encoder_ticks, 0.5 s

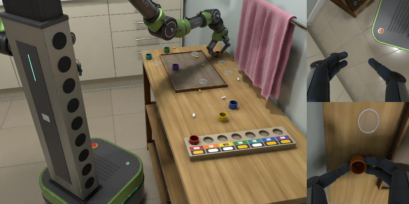R joints 12 34 56 -15 -55 -156, 710 -373 771, -2 1 -100, -86 51 3, 28, tips 0 -24 129, 12 22 130, -12 21 131. L joints 8 -43 123 0 -99 0, 189 236 687, 34 5 -94, -93 -14 -34, 49, tips 0 34 146, 12 -33 147, -12 -33 147. Torso joints 577. Base. Camera -733 -982 1482, 67 49 -55, 58 -81 -3
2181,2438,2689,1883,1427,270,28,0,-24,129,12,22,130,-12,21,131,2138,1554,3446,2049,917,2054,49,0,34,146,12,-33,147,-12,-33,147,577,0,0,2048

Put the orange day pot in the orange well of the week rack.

2182,2424,2744,1891,1387,256,12,0,-20,127,12,19,130,-12,19,130,2138,1553,3446,2049,917,2053,49,0,34,146,12,-33,147,-12,-33,147,577,0,0,2048
